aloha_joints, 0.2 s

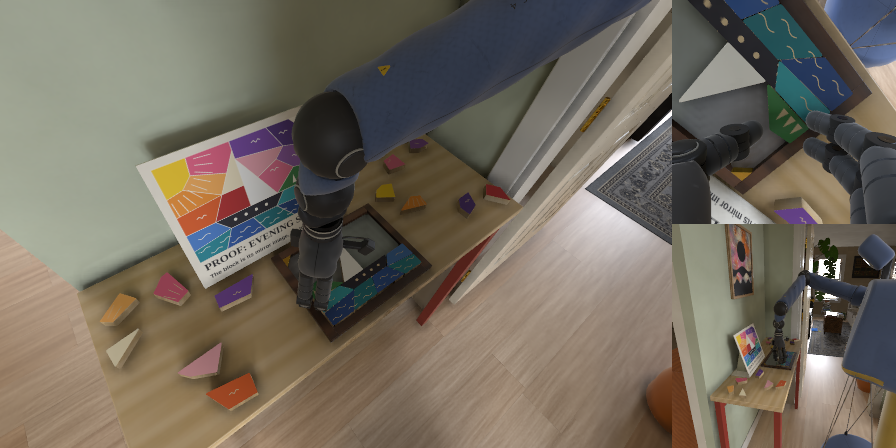R joints 107 5 -114 112 -63 7 39, 594 134 49, 0 1 -100, -91 41 0, 43, tips 0 -34 177, 15 32 178, -15 32 178. Torso joints 680. Base. Camera 308 216 629, 57 -21 -80, -26 -96 7
[1.871, 0.090, -1.997, 1.955, -1.092, 0.128, 0.684, 0.28, 0.000, -0.034, 0.177, 0.015, 0.032, 0.178, -0.015, 0.032, 0.178, 0.680, 0.000, 0.000, 0.000]

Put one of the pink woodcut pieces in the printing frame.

[1.898, 0.113, -1.981, 1.976, -1.105, 0.147, 0.675, 0.28, 0.000, -0.034, 0.177, 0.015, 0.032, 0.178, -0.015, 0.033, 0.178, 0.680, 0.000, 0.000, 0.000]
